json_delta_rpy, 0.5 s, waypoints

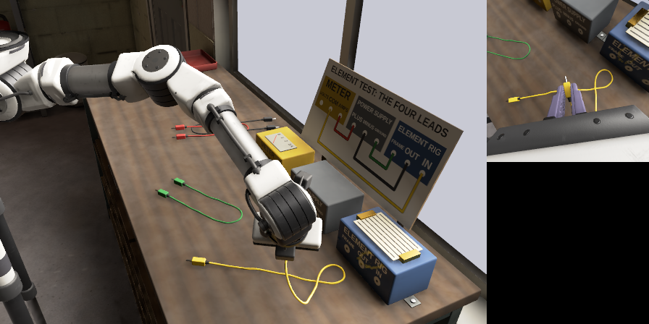R 604 -500 97, 37 44 -82, 77 -64 0, 12. Base. Camera 221 -979 671, 43 72 -54, 85 -52 0

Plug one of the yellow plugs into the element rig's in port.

{"arm": {"position": {"x": 42.4, "y": -84.3, "z": -30.0}, "rotation": {"roll": -0.4, "pitch": -0.2, "yaw": -49.0}, "grip": 0.00}, "base": {"forward": -0.5, "left": 0.1, "turn_left": 0.0}}
